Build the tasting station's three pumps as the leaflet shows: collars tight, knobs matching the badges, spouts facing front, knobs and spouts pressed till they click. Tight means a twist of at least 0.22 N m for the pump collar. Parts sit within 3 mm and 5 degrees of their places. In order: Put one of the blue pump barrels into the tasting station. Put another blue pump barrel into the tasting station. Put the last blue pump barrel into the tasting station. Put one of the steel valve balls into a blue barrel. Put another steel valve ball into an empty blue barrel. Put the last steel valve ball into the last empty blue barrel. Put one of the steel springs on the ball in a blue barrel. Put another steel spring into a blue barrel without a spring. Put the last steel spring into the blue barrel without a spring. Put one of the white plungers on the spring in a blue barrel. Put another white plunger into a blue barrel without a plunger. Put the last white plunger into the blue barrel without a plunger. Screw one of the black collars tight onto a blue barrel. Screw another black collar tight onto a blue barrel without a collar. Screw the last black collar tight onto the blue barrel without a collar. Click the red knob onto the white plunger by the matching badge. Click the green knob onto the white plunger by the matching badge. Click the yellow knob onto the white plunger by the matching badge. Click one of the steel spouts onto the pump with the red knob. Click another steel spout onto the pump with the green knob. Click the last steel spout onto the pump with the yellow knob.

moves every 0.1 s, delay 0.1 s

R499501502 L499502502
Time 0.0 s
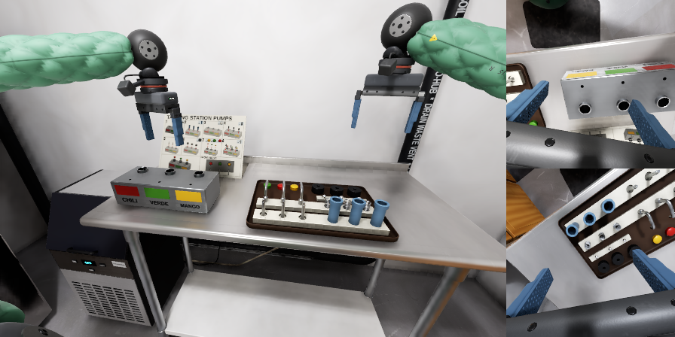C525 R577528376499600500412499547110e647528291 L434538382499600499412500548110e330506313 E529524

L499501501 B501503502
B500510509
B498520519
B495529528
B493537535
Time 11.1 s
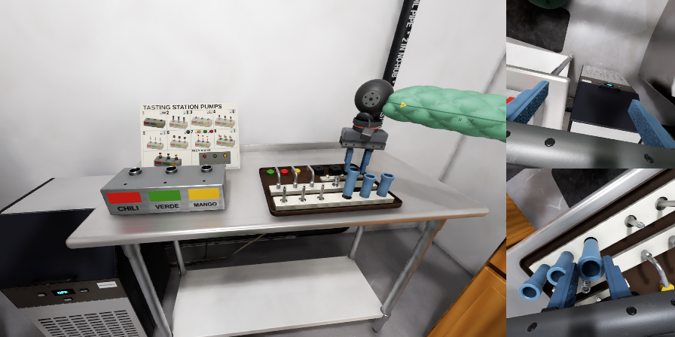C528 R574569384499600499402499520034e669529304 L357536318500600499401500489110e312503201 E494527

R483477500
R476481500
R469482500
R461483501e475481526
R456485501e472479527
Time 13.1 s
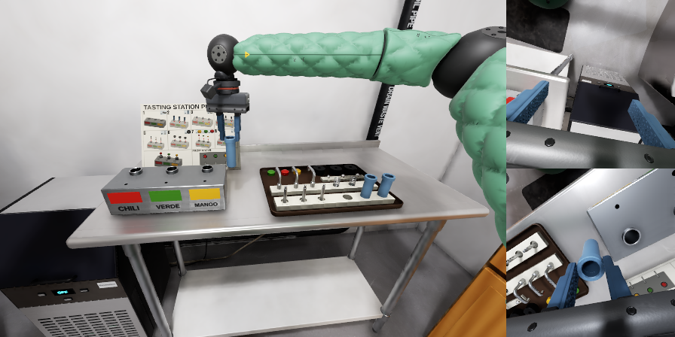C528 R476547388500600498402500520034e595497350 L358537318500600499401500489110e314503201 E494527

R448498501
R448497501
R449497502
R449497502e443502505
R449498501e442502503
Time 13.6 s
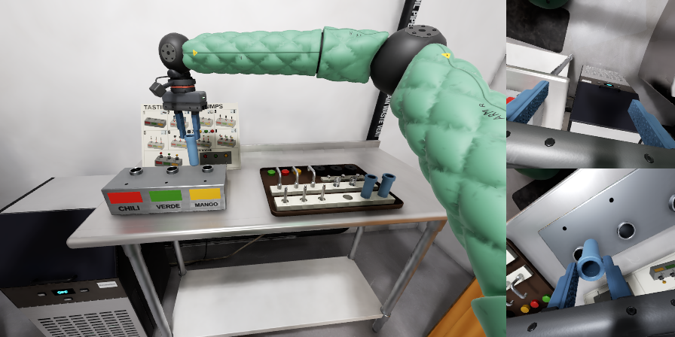C528 R446547390500600498402500520034e567496355 L358537318500600499401500489110e314503201 E494527

R450498501e442505502
R451499501
R456499501
R461498501
R466498501
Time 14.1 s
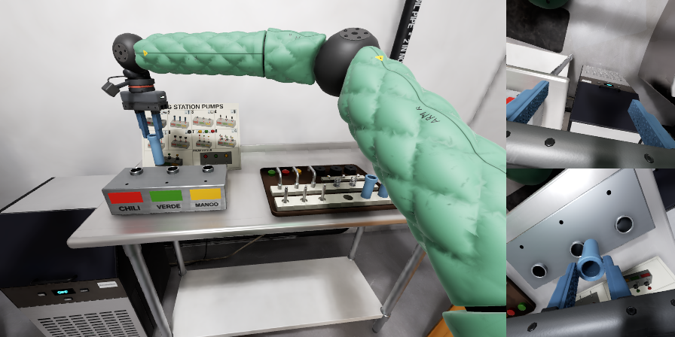C528 R418547391500600498402500520034e540497355 L359537318500600499401500489110e315503201 E494527

R472498501
R478498500
R483498500
R488498499
R493498499
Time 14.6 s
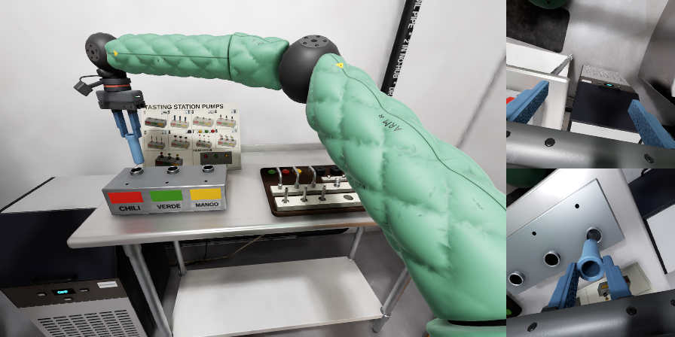C528 R402547392500600499402500520034e522500352 L359537318500600499401500489110e315502201 E494527

hold
R501498499501500500500
hold
hold
R501499499
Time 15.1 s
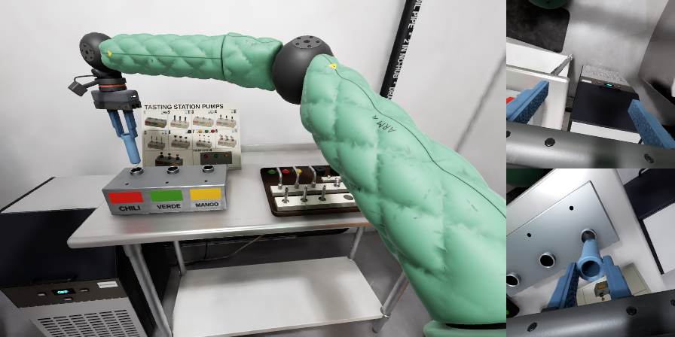C528 R401547392500600500402500520034e521500352 L359537318500600499401500489110e315502201 E494527

hold
R502503496e492504499
R503509492
R503512491
R502511494
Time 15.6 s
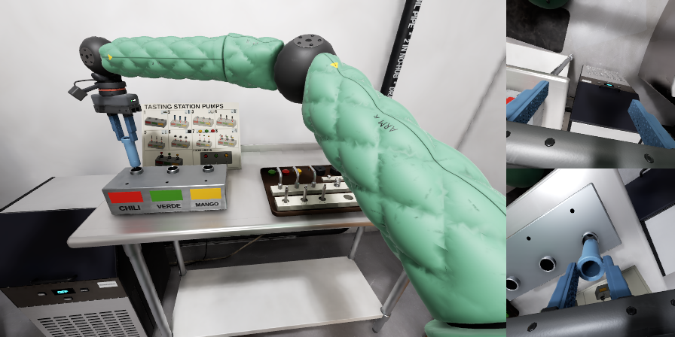C528 R401550390500600500402500520034e522500353 L359536318500600499401500489110e315502201 E494527

R501511497
R501513498
R501519499
R501526499
R501531499
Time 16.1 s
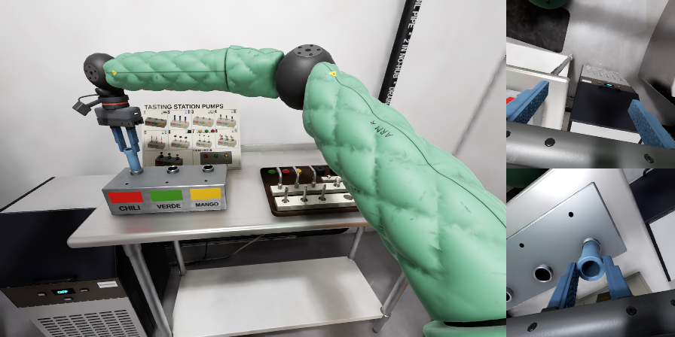C528 R401559389500600499402500520034e523503354 L359536318500600499401500489110e315502201 E494527

R502531499e493518506
R502525498e493515504
R501514498e492513503
R501506499e491511502
Re492507500
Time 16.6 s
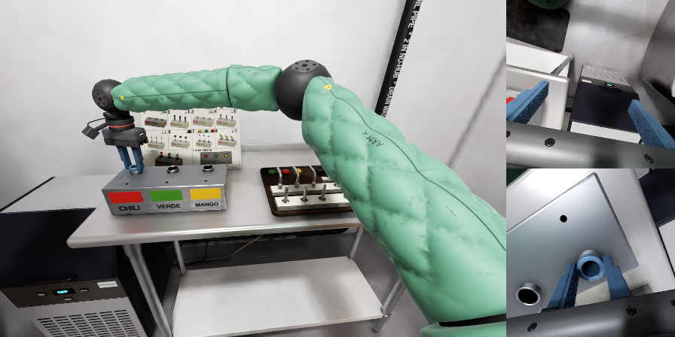C528 R401573389500600500402500520034e523509357 L359537317500600499401500489110e315503201 E494527

hold
hold
hold
R502501499500500500517
hold
hold
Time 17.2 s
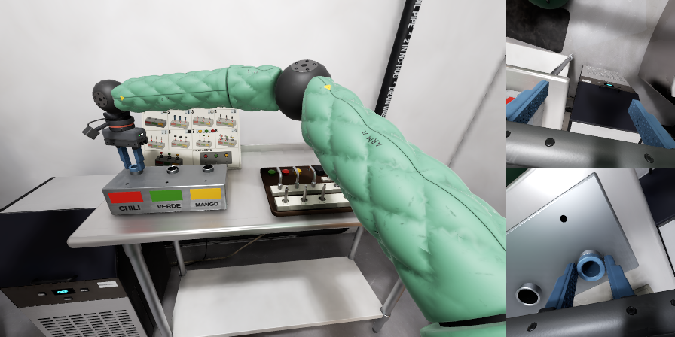C528 R401573389500600499402500520049e523509357 L359536318500600499401500489110e315502201 E494527

hold
R502492499
R503484499
R507482499
R514486499
